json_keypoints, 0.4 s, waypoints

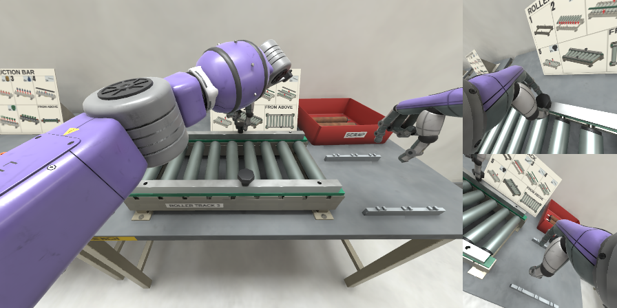R 482 -357 1002, 0 0 -100, 100 0 0, 36, tips 15 12 124, 15 82 126, 7 44 74, -10 41 66. L 684 -30 950, 0 0 -100, -76 -65 0, 21, tips 14 -21 124, 17 -69 126, 6 -44 70, -10 -42 61. Base. Head 0 39. Camera 202 0 1204, 78 0 -63, 0 -100 0
{"right": {"points": [481.8, -357.4, 1122.2, 453.7, -357.3, 1002.3, 509.6, -357.2, 1002.2], "thumb": [14.9, 11.8, 124.2], "index": [15.4, 81.6, 125.6], "middle": [6.6, 43.7, 74.1], "ring": [-10.1, 40.7, 65.7]}, "left": {"points": [683.8, -29.9, 1070.0, 668.8, -43.4, 950.0, 699.8, -17.1, 950.1], "thumb": [13.9, -21.2, 124.4], "index": [16.9, -69.4, 125.7], "middle": [6.5, -44.3, 69.9], "ring": [-10.1, -42.2, 61.4]}, "base": [0.0, 0.0, 0.000], "head": [0.001, 0.678]}

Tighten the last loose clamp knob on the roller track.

{"right": {"points": [481.6, -357.1, 1122.2, 453.3, -357.0, 1002.2, 509.4, -357.0, 1002.1], "thumb": [14.6, 11.2, 124.1], "index": [15.4, 81.5, 124.9], "middle": [6.6, 43.7, 74.2], "ring": [-10.2, 40.6, 65.8]}, "left": {"points": [683.6, -29.6, 1069.9, 676.5, -36.4, 949.9, 691.7, -23.5, 950.0], "thumb": [4.9, -41.2, 122.2], "index": [25.2, -51.6, 121.7], "middle": [6.5, -44.3, 69.6], "ring": [-10.0, -42.1, 61.5]}}
